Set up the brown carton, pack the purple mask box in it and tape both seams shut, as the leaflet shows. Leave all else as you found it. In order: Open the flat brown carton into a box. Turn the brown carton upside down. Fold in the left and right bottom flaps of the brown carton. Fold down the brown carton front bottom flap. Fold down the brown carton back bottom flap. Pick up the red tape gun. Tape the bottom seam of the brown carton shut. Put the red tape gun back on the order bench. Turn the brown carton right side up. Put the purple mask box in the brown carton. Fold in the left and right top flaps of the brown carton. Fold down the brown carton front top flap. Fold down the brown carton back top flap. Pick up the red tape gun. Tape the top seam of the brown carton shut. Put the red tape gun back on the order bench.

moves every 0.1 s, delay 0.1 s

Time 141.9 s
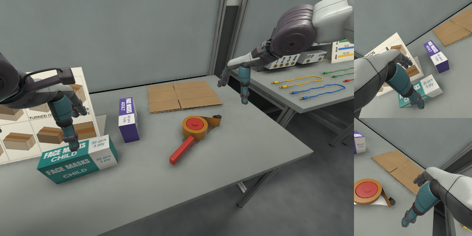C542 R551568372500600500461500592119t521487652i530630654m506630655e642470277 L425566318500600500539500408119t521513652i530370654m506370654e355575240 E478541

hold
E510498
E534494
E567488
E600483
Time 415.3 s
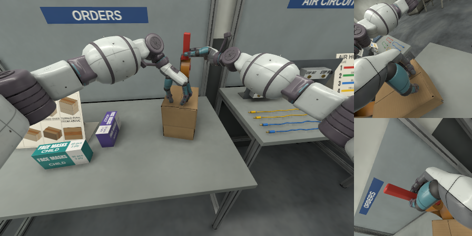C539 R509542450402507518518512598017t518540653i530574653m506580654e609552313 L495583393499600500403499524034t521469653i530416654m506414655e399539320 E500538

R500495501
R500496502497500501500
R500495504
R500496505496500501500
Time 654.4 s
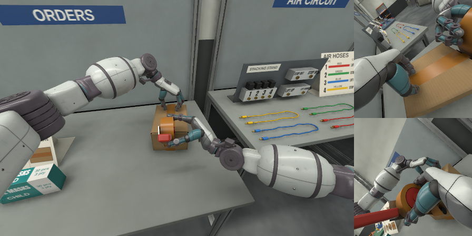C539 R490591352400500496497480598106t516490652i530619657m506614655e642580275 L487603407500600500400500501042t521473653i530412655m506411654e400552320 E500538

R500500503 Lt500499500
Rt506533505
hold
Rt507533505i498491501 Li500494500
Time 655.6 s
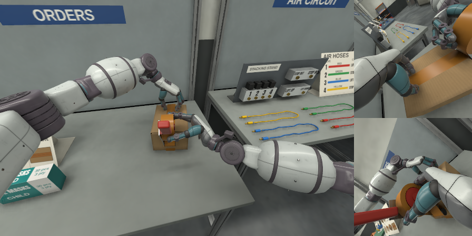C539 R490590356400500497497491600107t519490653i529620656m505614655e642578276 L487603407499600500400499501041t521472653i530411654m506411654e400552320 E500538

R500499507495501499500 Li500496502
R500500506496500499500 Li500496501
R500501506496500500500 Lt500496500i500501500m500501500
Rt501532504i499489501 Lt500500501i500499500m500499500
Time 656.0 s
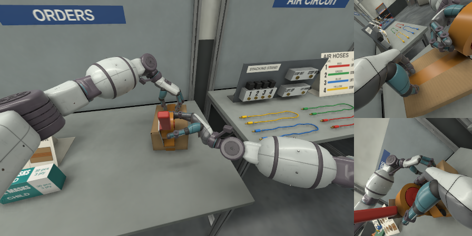C539 R490590358400500497497498600107t522490653i529620656m505614655e641574278 L487603407500600500400500501041t521473653i530411655m506412654e400552320 E500538

Lm500499500
hold
hold
R500501502 Lt500500499
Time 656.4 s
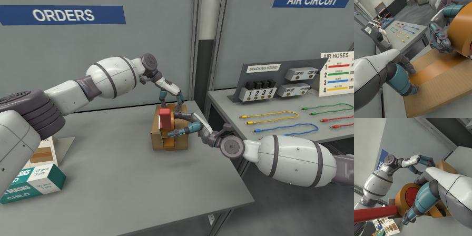C539 R490590359400500497497501600106t523490653i529620656m505613656e641574279 L487603407499600500400499501041t521473654i530412654m506411654e400552320 E500538

Rt499531504 Li501499501
hold
hold
R500502502501500500500
R500502501502500500500
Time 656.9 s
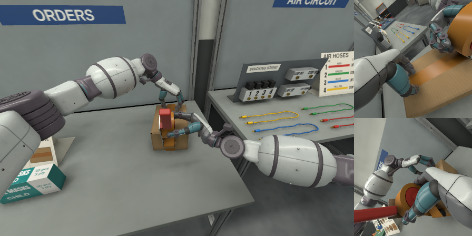C539 R490590359400500497497501600106t522490653i529620656m505613656e641574279 L487603407500600500400500501041t521473653i530412654m506411654e400552320 E500538

R500502501502500500500 Lt501499500i500498501
R500502502502500500500
R500502502502500500500
R500502503502500500500 Li500497501
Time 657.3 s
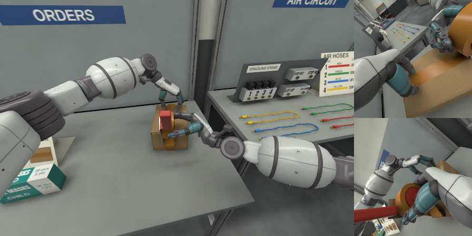C539 R490590358400500497497498600106t522490653i529620656m505613656e641575278 L487603407500600500400500501041t521473653i530412654m506411654e400552320 E500538

R500501503502501500500t498532504i500489501m501491499 Lt500500501
hold
hold
Li501497501
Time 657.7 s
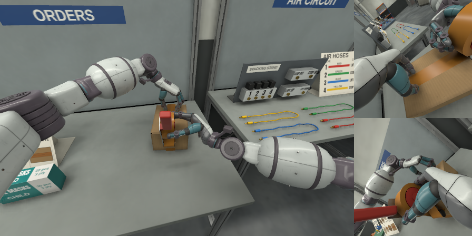C539 R490590358400500497497496600106t523490653i528620656m505613656e641576278 L487603407500600500400500501040t521472653i530412655m506411654e400552320 E500538

Rt497532504
hold
Lt500501500
hold
Rt496532504i501489501
Li501496501
R500502503502500500500
R500502501504500500500 Lt500502500
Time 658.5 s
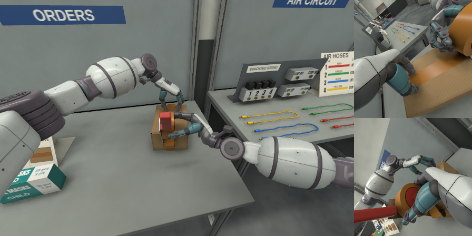C539 R490590358400500497497497600106t522490653i529620656m505613655e641576278 L487603407499600500400499501040t522472653i530412655m506411654e400552320 E500538

R501502498507500500500
R501502497509501501500
R501502496510501501500 Li500496501
R500502496510500501500
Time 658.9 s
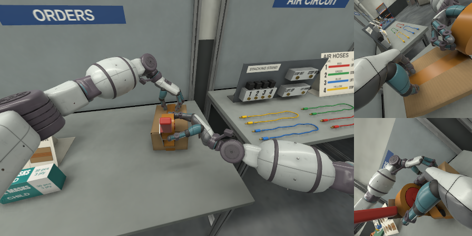C539 R491591356400500497497490599106t521490653i529620656m505613655e641579276 L487603407500600500400500501041t522472653i530412655m506411654e400552320 E500538

R500502497509500500500 Lt499502500
R500501500506500500500
R500500503
R499500505500500501500 Li500495501
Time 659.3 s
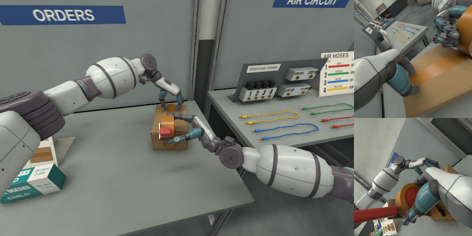C539 R491591354400500497497480598106t521490653i529620656m505613655e641582274 L487603407500600500400500501041t521473653i530412655m506411654e400552320 E500538

R499499507498500500500
R499499508497500500500
R500499509497500500500 Li501495501
R500499508498501500500
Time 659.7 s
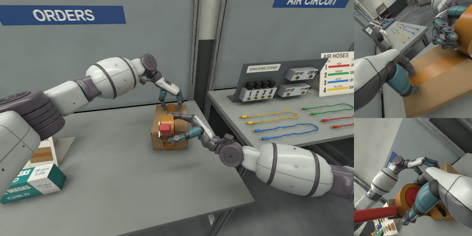C539 R490591355400500497497485599106t521489653i529620656m505613655e641582275 L487603407500600500400500501041t521473653i529412655m506411654e400552320 E500538

R500500508499501500500
R500500508499500500500t495533504i501491501
R500500508499500500500
hold
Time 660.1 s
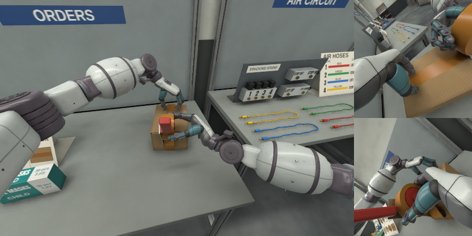C539 R490591357400500497497490599106t523489653i529619656m505612655e641581276 L487603407500600500400500501041t521473653i530412655m506411654e400552320 E500538

hold
hold
Rt493533504m502492500 Li501495501
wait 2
R500501503
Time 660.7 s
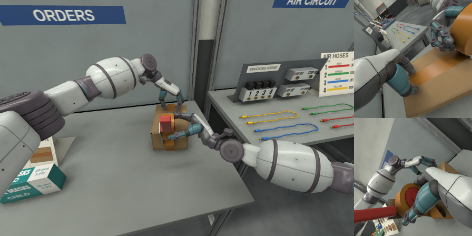C539 R490591358400500497497492600107t522488652i529619657m506612656e641580276 L487603408500600500400500501041t521473653i530411655m506411654e400552320 E500538

R500500500
R500500498
R499501495503500500500 Li501494501
R499502492506500500500
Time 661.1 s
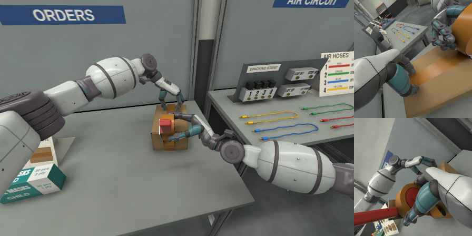C539 R491591356400500497497491600107t518489652i530619657m506613656e641580275 L487603407500600500400500501042t521473653i530411655m506411654e400552320 E500538

R500503489509500500500t501533505m501491499
R500505488511500500500t505533505
R500506488512500501500 Lt500501501
R500508489511500501500t507533505i498491501
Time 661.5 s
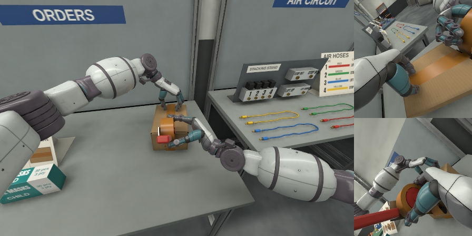C539 R491592351400501498497479598107t515490652i531620657m506614655e642583272 L487603407500600500400500501042t522473653i530411654m506411654e400552320 E500538

R500509490510499501500e498503500 Li500495502
R500508494508499501500t507533505
R500507497506500501500
R499506498504500500500 Li500494501
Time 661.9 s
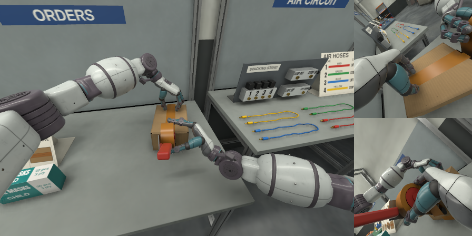C539 R491595347400500497498465594107t518490653i530620656m506614655e641585271 L487603407500600500400500501041t522473654i530412655m506411654e400552320 E500538

R499504499503500500500t506532505m500490500
Lt500501499
hold
R500500502499499501500
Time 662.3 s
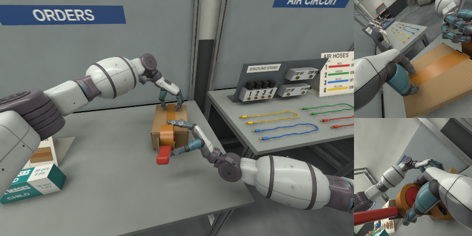C539 R491597346400500498498461592107t520490653i530620656m505614655e641586271 L487603407500600500400500501041t521473654i530411655m506411654e400552320 E500538

Lt500499500
Lt500499500i500494500
hold
R501500504
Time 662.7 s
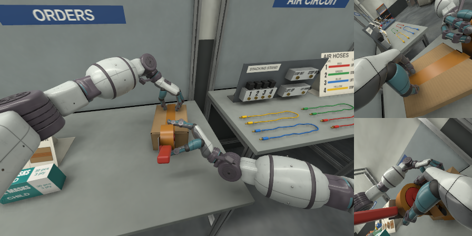C539 R491597346400500497497462592107t520490653i529620656m505614655e641586272 L487603407500600500400500501042t521473653i530411655m506411654e400552319 E500538

R501500506
R500501507
R500501507
R500500506
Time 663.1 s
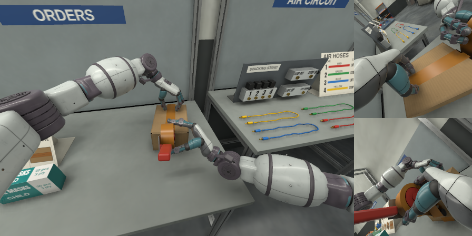C539 R491597348400500497497462592107t522490653i529620656m505614656e640586272 L487603407499600500400499501042t521473653i530411654m506411654e400552320 E500538

Lt500500501i501495502
hold
hold
R500501503t499533504i499490501 Li500495501
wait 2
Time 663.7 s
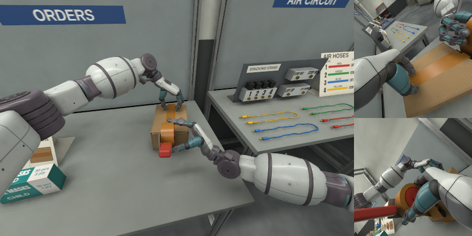C539 R491597349400500497497462593106t523490653i528620656m505613656e640586273 L487603407499600500400499501041t521473654i530411655m506411654e400552320 E500538

hold
R500500503
Rt497532504i501490501m502491499 Lt500501499
R500502503
R500503503
R500505503 Li501495501
R501505503
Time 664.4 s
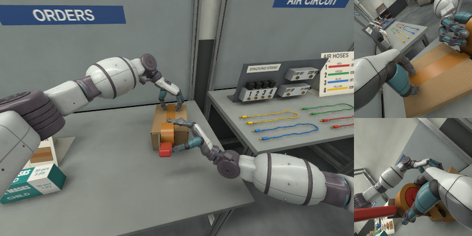C539 R490597349400500497497463593106t523490653i529620656m505613655e640586273 L487603407500600500400500501042t521473653i530411655m506411654e400552320 E500538

R501506503t495533504 Lt500499500
R501506503
R500506503
R500506504 Lt500499501
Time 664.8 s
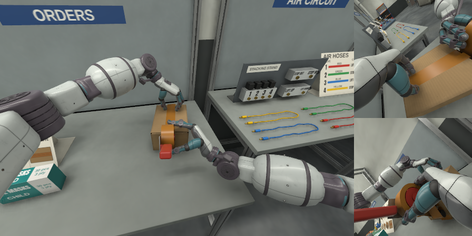C539 R491600349400500497497463593106t523490653i529620656m505613655e639587273 L487603407500600500400500501042t521473653i530411655m506411654e400552320 E500538

R500506504
R501506503
R501505503t494533504
R500505504
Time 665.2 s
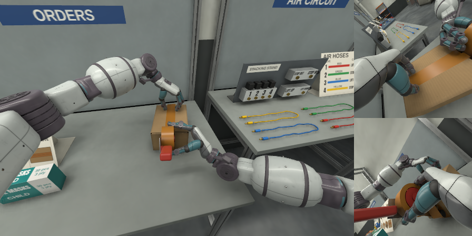C539 R491602349400500497497464593106t523490653i529620656m505613655e639587273 L487603407499600500400499501041t521472654i530411655m506411654e400552320 E500538

R500504503
R500503503 Lt500501500
Li500496501
hold
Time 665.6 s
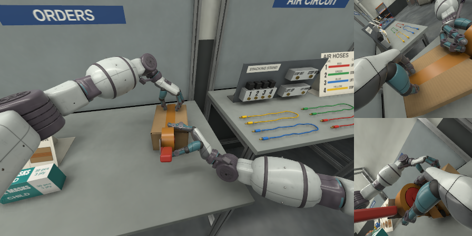C539 R491603349400499497497464593107t522489653i528620656m505613655e639588273 L487603407499600500400499501041t521472654i530411655m506411654e400552320 E500538

hold
R500500504
R500498504 Lt500501499
R500496503503501499500
R500494503t494533504
R500493504502500500500
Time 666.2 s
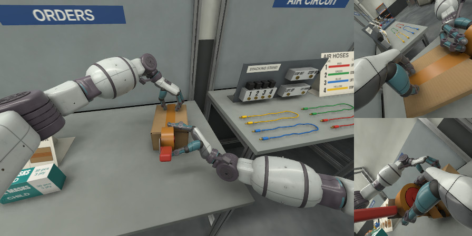C539 R490602349400500497497464593107t522489653i528620656m505613655e639588273 L487603407500600500400500501042t521473653i530411655m506411654e400552320 E500538

R500493505501500501500 Lt500499500
R500492505 Lt500499501
R500492505501501500500
R501492507500501500500t493534504i502491502
